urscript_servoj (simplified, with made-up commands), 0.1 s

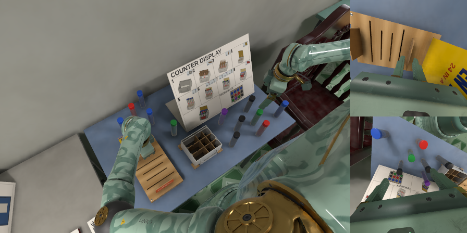R joints 41 61 -67 128 82 -94 57, 329 -243 204, 11 8 -99, -56 83 0, 110. L joints 41 38 -64 82 78 -89 -25, 440 259 82, 2 0 -100, 100 -1 2, 22. Torso joints 455. Base. Camera 103 323 893, 43 -27 -86, -56 -83 -2
right: servoj([0.7175, 1.0729, -1.1677, 2.2355, 1.4312, -1.6410, 1.0009])
right: rq_move(0)
left: servoj([0.7135, 0.6675, -1.1142, 1.4299, 1.3627, -1.5534, -0.4351])
left: rq_move(204)
set_torso([0.455])
set_base([0.000, 0.000, 0.0000])

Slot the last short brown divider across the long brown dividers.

right: servoj([0.7173, 1.0731, -1.1675, 2.2348, 1.4312, -1.6400, 0.9996])
left: servoj([0.7104, 0.6640, -1.1152, 1.4263, 1.3536, -1.5474, -0.4344])
set_base([0.000, 0.000, 0.0003])
